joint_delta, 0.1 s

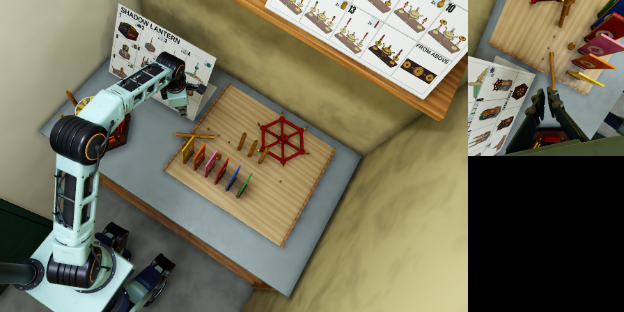R joints -23 39 -22 79 10 60 50, 617 73 185, 7 -8 -99, -73 -68 1, 9. Torso joints 375. Base. Camera 156 -275 1321, 34 9 -93, 53 -84 12

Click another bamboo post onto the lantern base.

R374479428607418386635519 B500500500
